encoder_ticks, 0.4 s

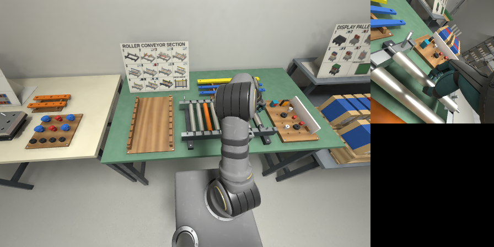R joints -14 34 -44 101 -17 40 81, 459 -256 896, 0 0 -100, 0 -100 0, 20, tips 13 23 104, 20 56 105, 5 56 105. Torso joints 505. Base. Camera 11 153 1466, 57 -4 -82, -7 -100 0
1888,2436,1548,3192,1850,2506,2965,20,13,23,104,20,56,105,5,56,105,505,0,0,2048

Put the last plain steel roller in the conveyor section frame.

1898,2465,1559,3203,1861,2467,2979,6,14,35,101,19,50,104,5,50,103,505,0,0,2048
